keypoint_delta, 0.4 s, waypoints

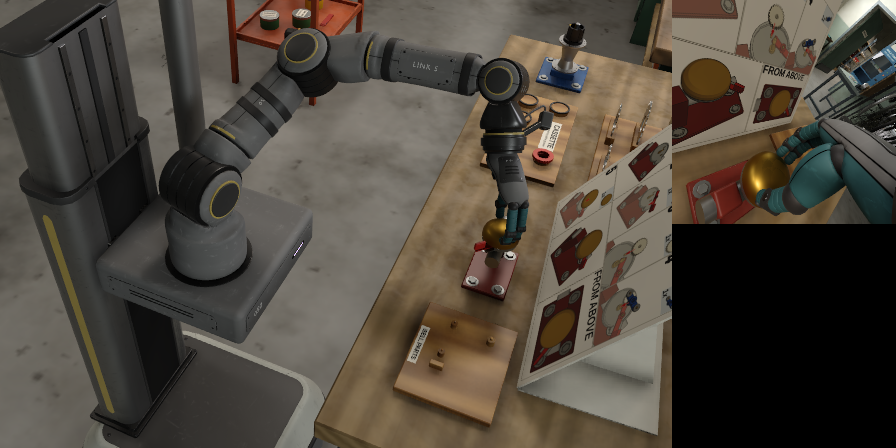R 291 747 776, 1 100 1, 9 1 -100, 42, tips 13 12 105, 18 66 105, 4 67 106. Base. Camera 855, 3 70 72, 100 -4 0

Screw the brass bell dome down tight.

R500504502518501480479500514t499500500i500498500m500496500 B500500500
